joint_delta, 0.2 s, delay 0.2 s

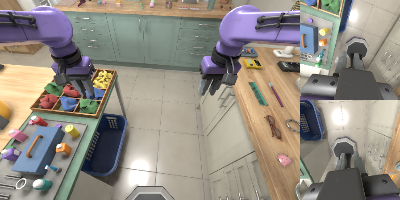R joints 163 30 28 111 -12 -84 60, 442 -201 352, 0 0 -100, 0 -100 0, 22. L joints 167 27 21 111 -9 -81 53, 442 221 351, 0 0 -100, 0 -100 0, 20. Torso joints 794. Base. Head 0 52. Camera 124 -1 703, 62 0 -79, 0 -100 0

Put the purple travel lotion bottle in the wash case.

R503501500502500500501500 L503501500502500500501500 B619503529 E500500
